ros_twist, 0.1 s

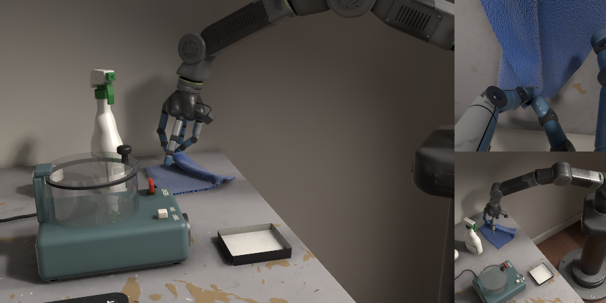R 694 195 778, 23 12 -97, 87 43 26, 1, tips 0 -7 147, 90 0 145, 1 11 147, -90 0 145. Camera -48 1204 1145, 49 -83 -29, -86 -50 -1

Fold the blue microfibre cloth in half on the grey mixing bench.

twist: {linear: {x: 0.092, y: -0.020, z: -0.042}, angular: {x: 0.00, y: 0.01, z: 0.34}}
gripper: {position: 0.000}
thumb: {thumb_x: 0.000, thumb_y: 0.000, thumb_z: 0.000}
index: {index_x: 0.000, index_y: 0.000, index_z: 0.000}
middle: {middle_x: 0.000, middle_y: 0.000, middle_z: 0.000}
ring: {ring_x: 0.000, ring_y: 0.000, ring_z: 0.000}
